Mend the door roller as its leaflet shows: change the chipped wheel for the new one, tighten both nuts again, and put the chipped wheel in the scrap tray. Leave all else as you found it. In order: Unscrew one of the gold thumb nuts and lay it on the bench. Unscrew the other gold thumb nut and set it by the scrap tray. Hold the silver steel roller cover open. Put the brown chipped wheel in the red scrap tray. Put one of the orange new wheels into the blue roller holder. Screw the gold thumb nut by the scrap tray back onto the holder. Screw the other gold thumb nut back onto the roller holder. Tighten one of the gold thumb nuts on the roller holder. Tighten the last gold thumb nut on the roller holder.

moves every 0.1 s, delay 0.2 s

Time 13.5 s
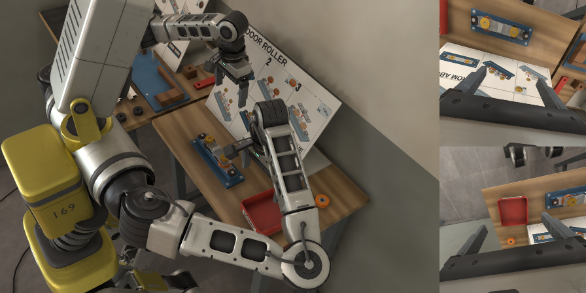C548 R527699406500600500444500583110e539675342 L510697481500600500444500583102e450666514

L495509495500500500492e495497503
Re501503501 L493513493e493496504
L490514492500501500493e492496505
L490516491
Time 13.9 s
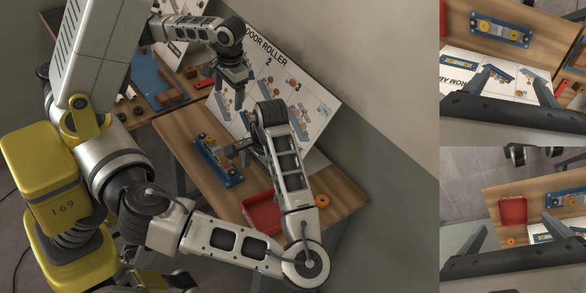C548 R527698406500600500444500583110e539674342 L508699480500600500444500583087e448665514

L490515491500500500492
L489518490
L490519490500501500493
L490519490
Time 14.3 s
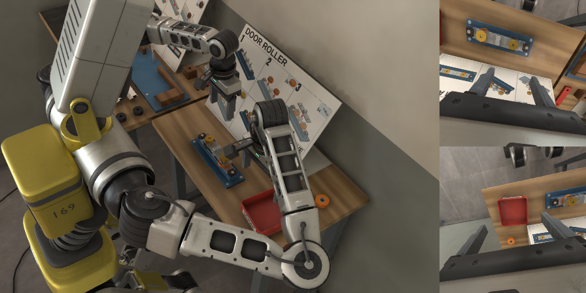C548 R527699406500600500444500583110e539676343 L503708475500600500445500583072e445667517

L489518490500501500492
L489517490
L491516490500500500493
L493513492
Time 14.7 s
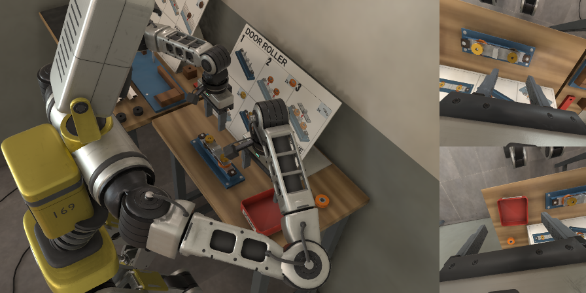C548 R527699407500600500444500583110e539676343 L498716471500600500446500584057e444671517

L494510494499500500492e498502501
L496507496
L498504498
hold
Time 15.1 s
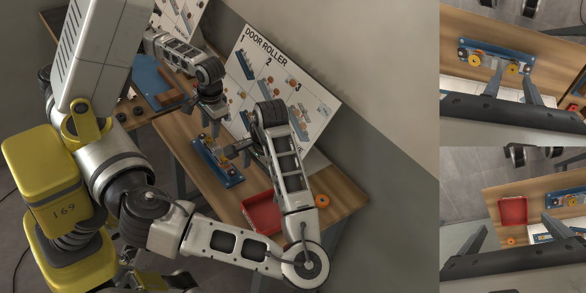C548 R527699406500600500444500583110e539676343 L495721468500600500446500584042e443673517

hold
hold
L500500500500501500496
L500501500500503500500
L500504500500505500500
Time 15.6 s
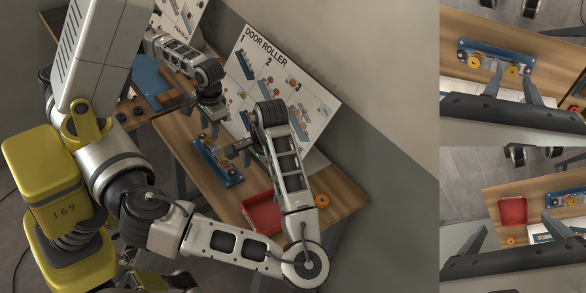C548 R527699406500600500444500583110e539676343 L495721468500600500446500584042e443673517

L500507500500506500500
L500508499500507500500
L500508499500509500500
L500508499500509500500
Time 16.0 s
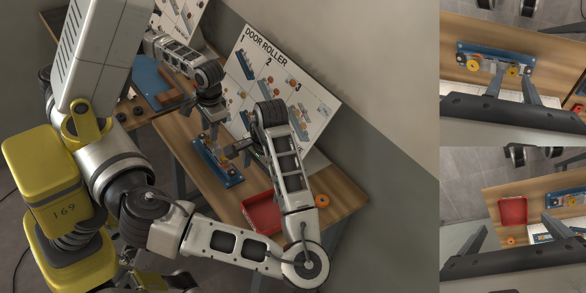C548 R527699406500600500444500583110e539676343 L495723468500600500453501588038e443675517

L500509500501509500500
L500508500500508500500
L500506500500507500500
L500504500500505500500
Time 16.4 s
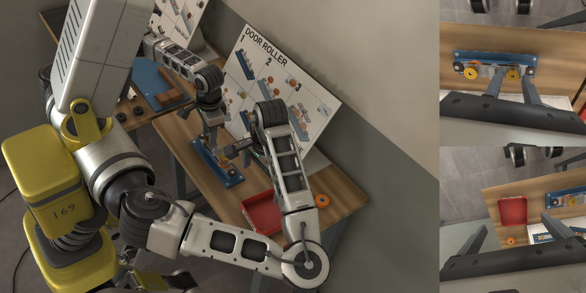C548 R527699406500600500444500583110e539676343 L495727467500600500465500594038e443676517

L501503499500503500500
hold
L500500500
hold
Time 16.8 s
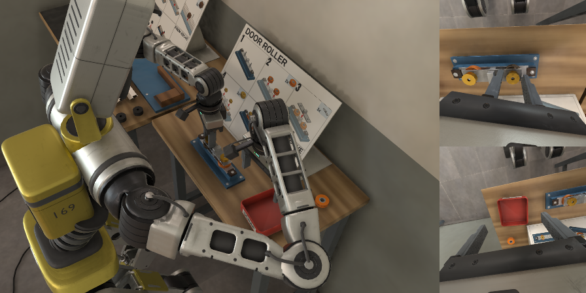C548 R527699406500600500444500583110e539676343 L495729467500600500471500596038e443677517

hold
L499500501500500500462
hold
hold
hold
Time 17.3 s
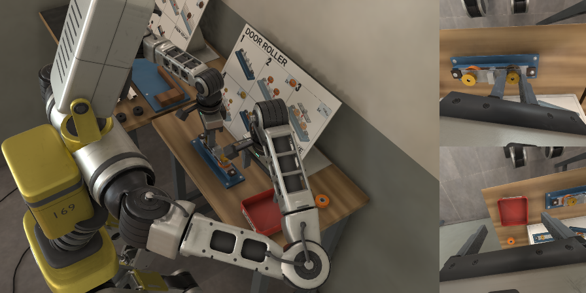C548 R527699406500600500444500583110e539676343 L495729467500600500471500596024e443677517

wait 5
L499500500500499500500
L499500500500497500500
L499500500500496500500
L499500500500496500500
hold
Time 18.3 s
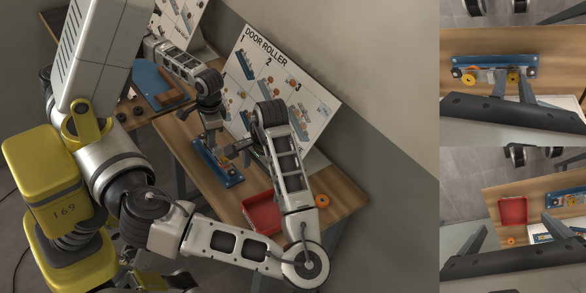C548 R527699406500600500444500583110e539676343 L495729467500600500469500595024e443677517

L499500500500499500500
hold
hold
L499500500500500500506
hold
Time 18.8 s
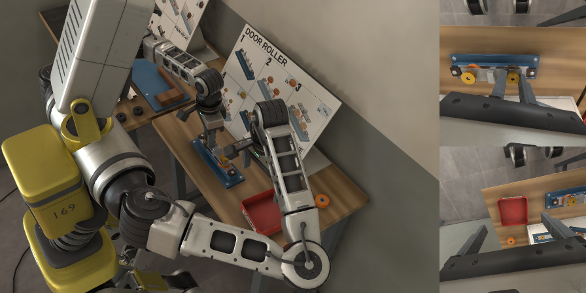C548 R527699406500600500444500583110e539676343 L495729467500600500466500594024e443677517

L500500500
hold
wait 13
L500500500500496500500
L500500500500490500500
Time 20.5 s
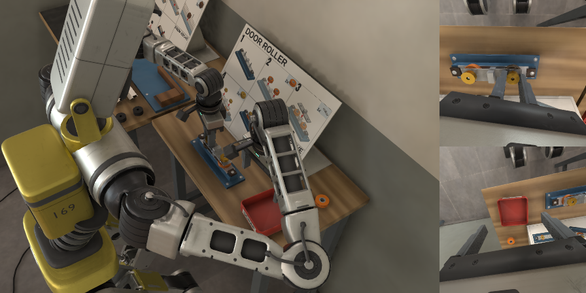C548 R527699406500600500444500583110e539676343 L495729467500600500466500594025e443677517

L500500500500486500500
L500500500500485500500
L500500500500485500500
L500500500500485500500
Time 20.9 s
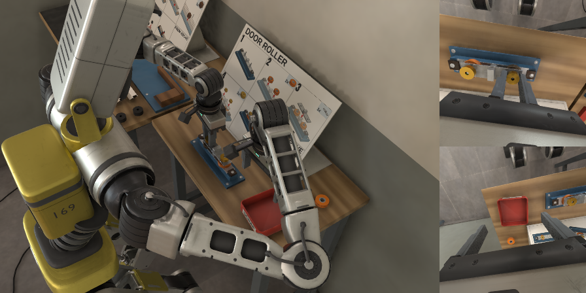C548 R527699406500600500444500583110e539676343 L495729467500600500450500586025e443678517

L500500500500485500500
L500500500500485500500
L500500500500485500500
L500500500500485500500
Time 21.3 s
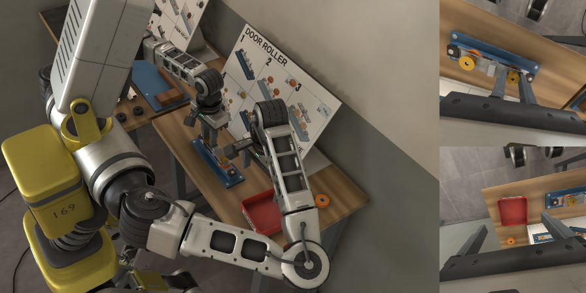C548 R527699406500600500444500583110e539676343 L495729467500600500431500573025e443678517

L500500500500485500500
L500500500500485500500
L500500500500484500500
L500500500500484500500
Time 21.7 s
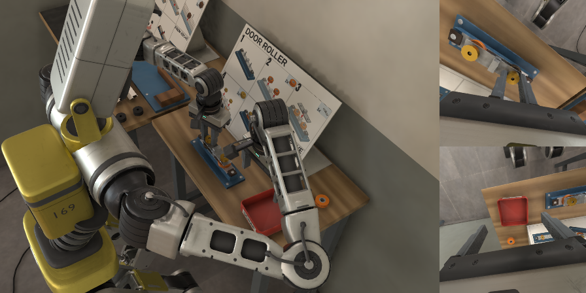C548 R527699406500600500444500583110e539676343 L495729467500600500418500557025e443679517

L500500500500485500500
L500500500500485500500
L500500500500485500500
L500500500500485500500
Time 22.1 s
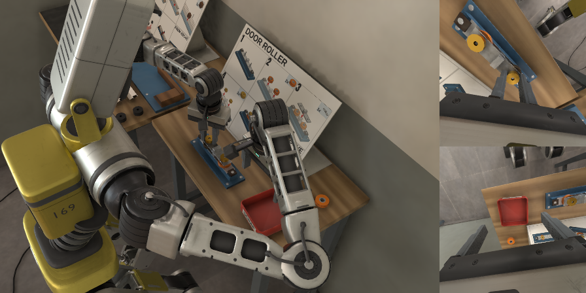C548 R527699406500600500444500583110e539676343 L495729467500600500407500536025e443680517

L500500500500489500500
L500500500500495500500
hold
hold
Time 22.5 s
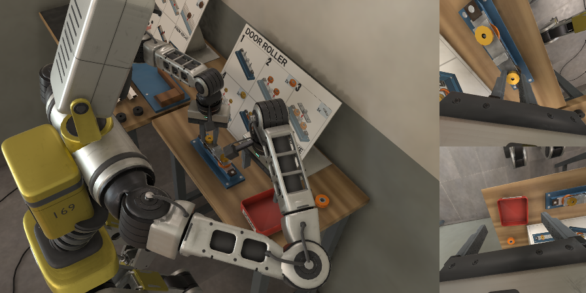C548 R527699406500600500444500583110e539676343 L495729467500600500402500518025e443681516

L500500500500495500500
L500500500500485500500
L500500500500479500500
L500500500500478500500
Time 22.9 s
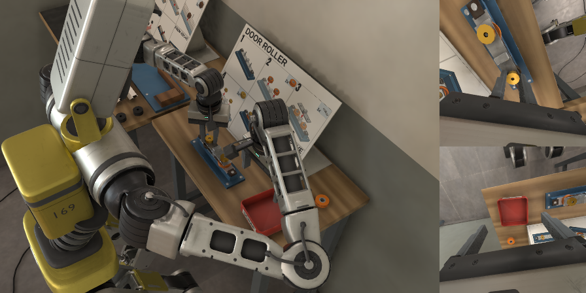C548 R527699406500600500444500583110e539676343 L495729467500600500401500512025e443681516

L500500500500477500500
L500500500500477500500
L500500500500482500500
hold
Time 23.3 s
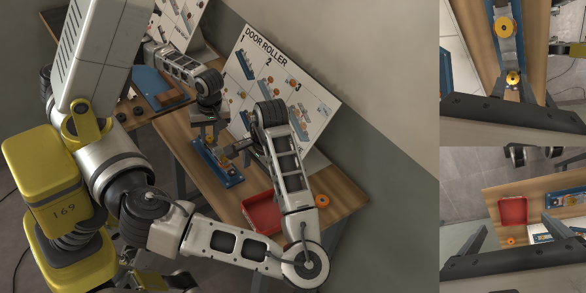C548 R527699407500600500444500583110e539676343 L495729467500600500404500473025e443683516

hold
hold
L500500500500500500514
hold
hold
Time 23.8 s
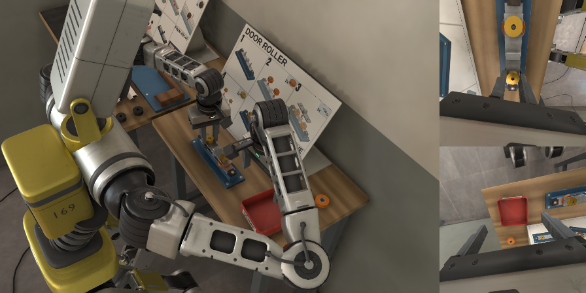C548 R527699406500600500444500583110e539676343 L495729467500600500406500466025e443683516

hold
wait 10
L500500500500507500500
L500500500500519500500
L500500500500528500500
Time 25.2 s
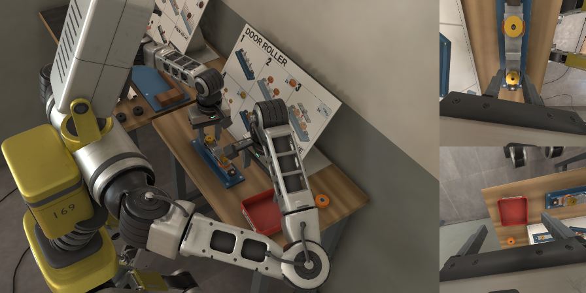C548 R527699406500600500444500583110e539676343 L495729467500600500405500468039e443683516

L500500500500531500500
L500500500500530500500
L500500500500530500500
L500500500500531500500
